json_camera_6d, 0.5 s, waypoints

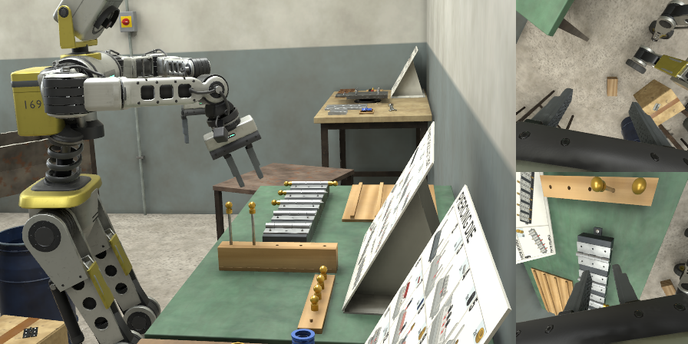R -18 10 1537, 39 87 32, -91 41 -2, 33. L -167 -104 2157, 5 98 22, -96 10 -25, 88. Base. Camera 511, -5 -97 -22
{"right": {"position": [-0.018, 0.010, 1.537], "rotation": [0.148, 0.279, -0.949, -0.911, 0.412, -0.021], "gripper": 0.033}, "left": {"position": [-0.167, -0.104, 2.157], "rotation": [0.262, 0.196, -0.945, -0.964, 0.101, -0.246], "gripper": 0.088}, "base": [0.000, 0.000, 0.000]}

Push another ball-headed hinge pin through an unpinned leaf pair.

{"right": {"position": [-0.021, 0.022, 1.438], "rotation": [-0.231, 0.643, -0.730, -0.931, 0.072, 0.357], "gripper": 0.033}, "left": {"position": [-0.167, -0.104, 2.157], "rotation": [0.262, 0.196, -0.945, -0.964, 0.102, -0.246], "gripper": 0.098}, "base": [0.000, 0.000, 0.000]}
